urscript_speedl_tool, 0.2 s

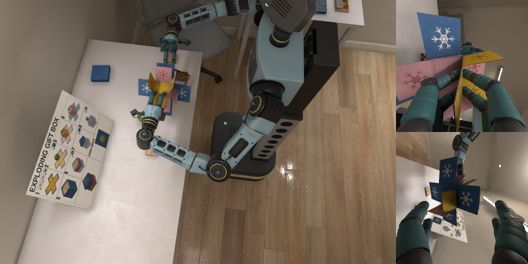R -110 1109 781, -10 -9 -99, 0 -100 9, 112, tips 18 -66 131, 19 66 131, -19 66 131, -19 -66 131. L -135 1105 606, 20 15 97, 2 -99 15, 0, tips 19 6 128, 19 -5 128, -19 -4 130, -19 6 129. Base. Camera 2118, 2 93 37, 100 -2 0

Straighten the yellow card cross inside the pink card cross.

speedl(in_tool([0.000, 0.000, 0.000, 0.00, 0.00, 0.00]), a=5) # right
rq_move(0) # right
set_thumb([0.000, 0.000, 0.000]) # right
set_index([0.000, 0.000, 0.000]) # right
set_middle([0.000, 0.000, 0.000]) # right
set_ring([0.000, 0.000, 0.000]) # right
speedl(in_tool([0.000, 0.000, 0.000, 0.00, 0.00, 0.00]), a=5) # left
rq_move(255) # left
set_thumb([0.000, 0.000, 0.000]) # left
set_index([0.000, 0.000, 0.000]) # left
set_middle([0.000, 0.000, 0.000]) # left
set_ring([0.000, 0.000, 0.000]) # left
set_base([0.000, 0.000, 0.00])
